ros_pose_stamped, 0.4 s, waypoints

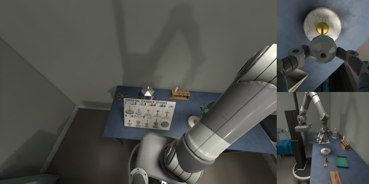R 425 -274 193, 0 0 -100, -74 -67 0, 45, tips 0 -36 175, 30 94 177, 0 32 178, -30 95 176. Base. Camera 12 176 905, 57 15 -80, 26 -97 0
pose: {position: {x: 0.4247, y: -0.2739, z: 0.1931}, orientation: {x: 0.914, y: -0.406, z: 0.001, w: 0.000}}
gripper: {position: 0.0448}
thumb: {thumb_x: 0.0000, thumb_y: -0.0357, thumb_z: 0.1753}
index: {index_x: 0.0303, index_y: 0.0942, index_z: 0.1765}
middle: {middle_x: 0.0000, middle_y: 0.0324, middle_z: 0.1775}
ring: {ring_x: -0.0303, ring_y: 0.0950, ring_z: 0.1764}
base: {forward: 0.0000, left: 0.0000, turn_left: 0.000}

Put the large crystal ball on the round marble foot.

pose: {position: {x: 0.4238, y: -0.2716, z: 0.1234}, orientation: {x: 0.914, y: -0.406, z: 0.001, w: 0.001}}
gripper: {position: 0.0300}
thumb: {thumb_x: 0.0000, thumb_y: -0.0081, thumb_z: 0.1665}
index: {index_x: 0.0303, index_y: 0.0941, index_z: 0.1766}
middle: {middle_x: 0.0000, middle_y: -0.0088, middle_z: 0.1607}
ring: {ring_x: -0.0303, ring_y: 0.0949, ring_z: 0.1765}
